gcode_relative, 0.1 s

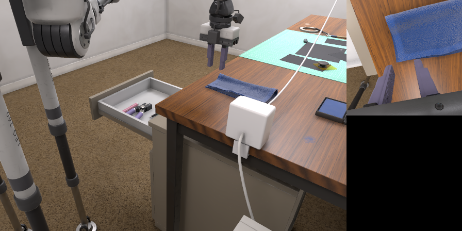R 662 138 834, 0 0 -100, 72 -69 0, 32. Camera 418 -675 1158, 11 84 -53, 99 -12 2

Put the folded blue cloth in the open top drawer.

G91 G1 X2.4 Y1.2 Z-6.5
